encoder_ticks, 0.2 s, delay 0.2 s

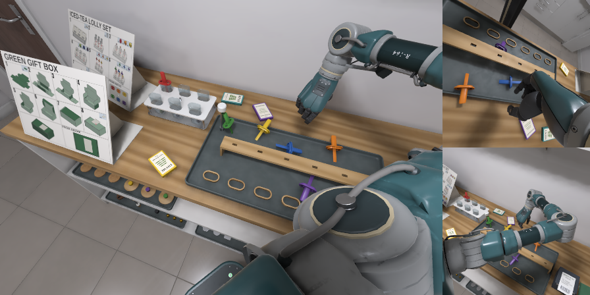R joints 50 102 -62 92 -66 84 62, 318 -542 1028, 13 -30 -94, -26 91 -33, 19, tips 15 23 125, 15 71 126, 6 43 74, -10 41 66, -21 39 59. Torso joints 771. Base. Head -34 54. Camera 111 -48 1482, 48 -33 -82, -57 -82 0
2615,3209,1341,3097,1302,3002,2751,19,15,23,125,15,71,126,6,43,74,-10,41,66,-21,39,59,771,0,0,2048,1656,2667

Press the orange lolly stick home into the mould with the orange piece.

2598,3226,1299,3001,1410,2987,2805,19,15,22,125,15,70,126,6,43,74,-10,41,66,-21,39,60,771,0,0,2048,1656,2667
